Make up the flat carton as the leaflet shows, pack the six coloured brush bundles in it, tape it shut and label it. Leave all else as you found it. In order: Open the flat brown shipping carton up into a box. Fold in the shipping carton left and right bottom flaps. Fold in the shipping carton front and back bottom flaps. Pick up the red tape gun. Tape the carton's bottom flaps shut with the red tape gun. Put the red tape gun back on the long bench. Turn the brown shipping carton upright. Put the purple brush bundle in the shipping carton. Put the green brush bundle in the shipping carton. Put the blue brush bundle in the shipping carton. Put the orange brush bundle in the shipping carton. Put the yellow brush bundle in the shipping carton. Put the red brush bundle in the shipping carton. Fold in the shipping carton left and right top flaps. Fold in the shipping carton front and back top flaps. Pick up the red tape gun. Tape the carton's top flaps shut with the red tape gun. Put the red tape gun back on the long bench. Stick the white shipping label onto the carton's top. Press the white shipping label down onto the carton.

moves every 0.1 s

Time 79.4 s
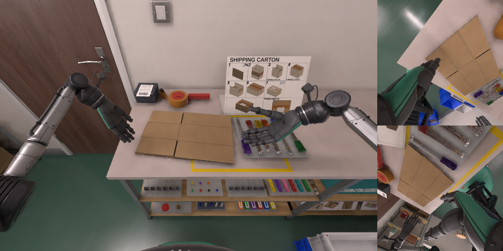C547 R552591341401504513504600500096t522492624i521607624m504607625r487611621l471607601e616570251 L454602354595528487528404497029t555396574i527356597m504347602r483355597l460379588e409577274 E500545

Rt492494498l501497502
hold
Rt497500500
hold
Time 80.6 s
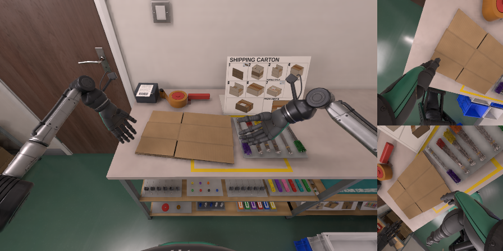C547 R547598342406534499532591528096t515488623i521606624m504607625r488607622l472604602e615569255 L454608348583541462530410468029t555396574i527356597m504347602r483355597l460379588e408577274 E500545

R492508501510493487500 L501507494508513504500
R493508501510493487500 L501507493508514504500
R493507501510493487500 L500507493508514504500
R492507500509492487500 L500506493509514504500
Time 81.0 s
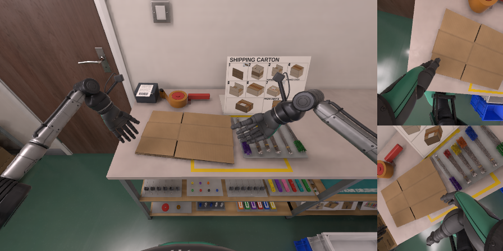C547 R544603342414551495544578544096t515488623i521606624m504607625r488607622l472604602e615569257 L453612345572551452527417452029t555396574i527356597m504347602r483355597l460379588e407577273 E500545

R491508500509492487500 L501507493508514504500
R491508500510493487500 L501507494508514503500
R491508501510493487500 L501507494508514503500
R491507501510493487500 L501507493508514504500
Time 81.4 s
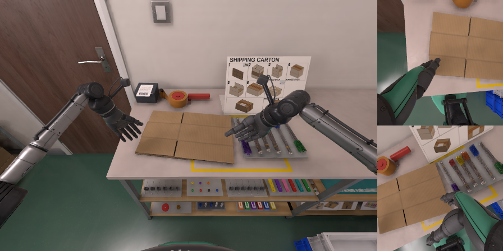C547 R541606342426567495552562559096t515488623i521606624m504607625r488607622l472604602e613570260 L453615342558560445519424437029t555396574i527356597m504347602r483355597l460379588e406577272 E500545

R491508500510492487500 L501507493508513504500
R492509499510492488500 L501507493508513503500
R491509499510493488500 L501508493508514503500
R491509499510493487500 L501508493508514504500
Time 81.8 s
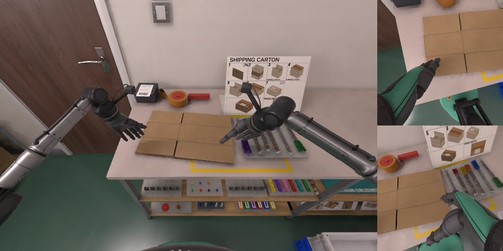C547 R538611342440580498554542573096t515488623i521606624m504607625r488607622l472604602e611571261 L453619339544569443509433426029t555396574i527356597m504347602r483355597l460379588e404577270 E500545

R491508499510493487500 L501507493508514504500
R491508500510492487500 L501507492508514504500
R490509499510492487500 L501507492508513503500
R490509499510493487500 L501507492508513503500
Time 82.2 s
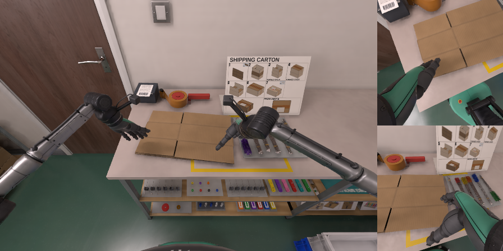C547 R535615342456590504551521583096t515488623i521606624m504607625r488607622l472604602e609573263 L453622336529578444497442418029t555396574i527356597m504347602r483355597l460379588e402578267 E500545

R491509499510493487500 L501507492508514504500
R491509499510493488500 L501507492508514504500
R492509499510493488500 L501507493508514504500
R492510499510492487500 L500507492508514504500
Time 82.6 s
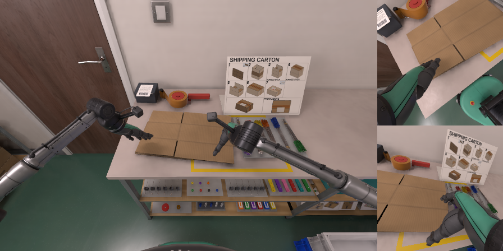C547 R532619342472595514544500590096t515488623i521606624m504607625r488607622l472604602e606576264 L453625334513585450483452414029t555396574i527356597m504347602r483355597l460379588e400578264 E500545

R491510498510492487500 L501507492508514503500
R491510498510493487500e493504504 L501508492508514503500
R491510498509493487500 L501508492508513504500
R491510499509493487500 L501508491508513504500
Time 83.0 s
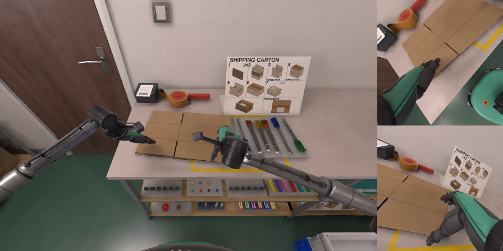C547 R529623342488596525532480593096t515488623i521606624m504607625r488607622l472604602e603578266 L453629331499591459468461414029t555396574i527356597m504347602r483355597l460379588e397577260 E500545

R491511499510492487500 L500508491508514503500
R491510499510492488500 L500508492508514503500
R492510498510492488500 L501507491508514503500
R492510498510493488500 L501506491508513503500
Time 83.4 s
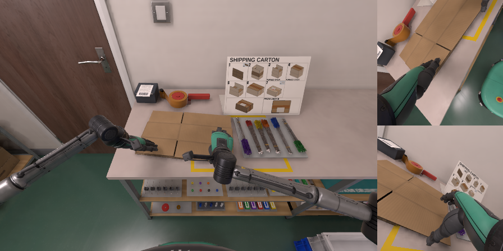C547 R526627342502592538516462591096t515488623i521606624m504607625r488607622l472604602e599581266 L453632327487595471453469418029t555396574i527356597m504347602r483355597l460379588e394576256 E500545

R495507499506495492500 L500505493505509502500
R498503500502498497500
R500500500
hold
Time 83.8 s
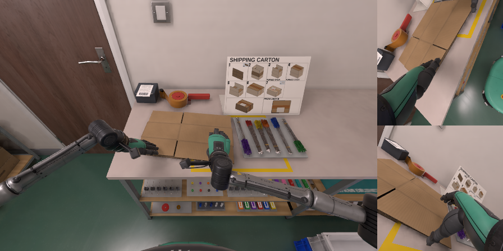C547 R525629342505591542511458590096t515488623i521606624m504607625r488607622l472604602e598582266 L452633326484596475449471419029t555396574i527356597m504347602r483355597l460379588e393576254 E500545

hold
hold
R486505503501496500500 L507503500501502500500
R473510507502492500500 L515507501502504499500
R468512508502489500500e484505511 L517509501502506499500
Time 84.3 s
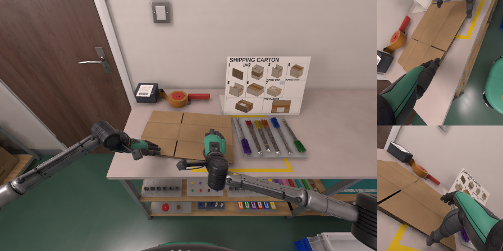C547 R519631344503590543506457590096t515488623i521606624m504607625r488607622l472604602e595584267 L455635327484596476446472421029t555396574i527356597m504347602r483355597l460379588e394577255 E500545

R471510507501489500500 L515508501502506499500
R477508505501489500500 L512508500502506499500
R484507503501489500500 L509508500502505499500
R491507503501492500500 L506508500501504499500
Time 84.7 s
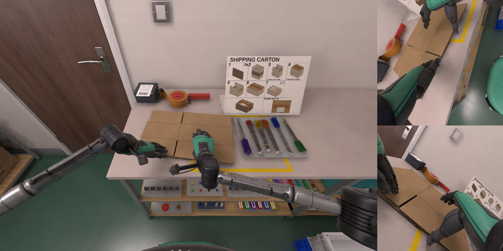C547 R509635346496589544492455589096t515488623i521606624m504607625r488607622l472604602e591584270 L460638327484597480439474425029t555396574i527356597m504347602r483355597l460379588e397579256 E500545

R496506504501495501500 L503508500501503499500
R499504504 L501508500
R500503504 L500509500
R499503503500500500500 L500509499
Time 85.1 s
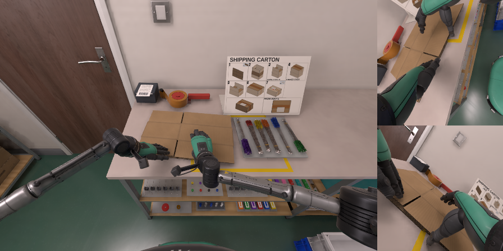C547 R508637348494589545488455588096t515488623i521606624m504607625r488607622l472604602e591584271 L461641327484597482437476426030t555396574i527356597m504345600r483355597l460379588e397580256 E500545

R499502503 L500510499
hold
R500501502 Lm500504505
hold
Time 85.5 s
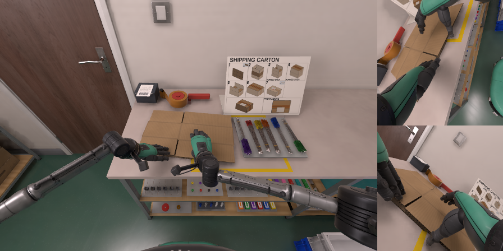C547 R508637348494589545488454588096t515488623i521606624m504607625r488607622l472604602e590584271 L461643328486598485437479425031t555396574i527356597m504343597r483355597l460379588e397581255 E500545

Lm500506507
R500500501
R501500503 L499505499m501507508
R502500505
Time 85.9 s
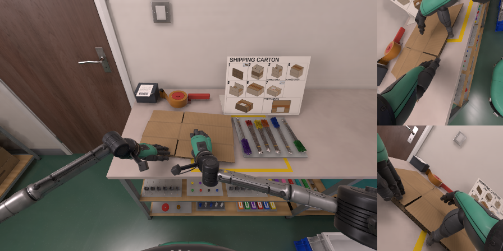C547 R508637349494589545488455588096t515488623i521606624m504607625r488607622l472604602e590584271 L461643328486598485437480425031t555396574i527356597m504344598r483355597l460379588e397581255 E500545

R502500507
R502500507 L499505498m500507508
R501498505 Lm500507509
R501495504 Lm500508509
